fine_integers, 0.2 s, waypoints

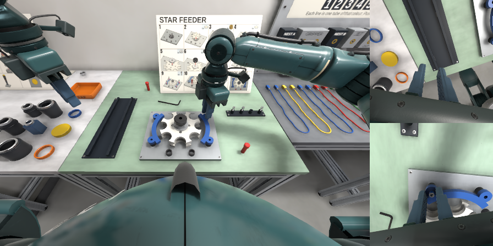R 435 -76 54, 1 2 -100, -95 -31 -2, 18. L 373 290 161, -1 -1 -100, -57 -82 1, 22. Base. Head 0 49. Camera 107 0 371, 66 0 -75, 0 -100 0
43473,-7580,5406,-25296,18257,1,1788,37258,29042,16094,29907,-9346,-87,2248,0,0,0,6,8496

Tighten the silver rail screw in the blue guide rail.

43438,-7582,5395,-28935,11730,-106,1788,37172,29032,16140,29942,-9250,-82,2248,26,-11,0,-13,8480
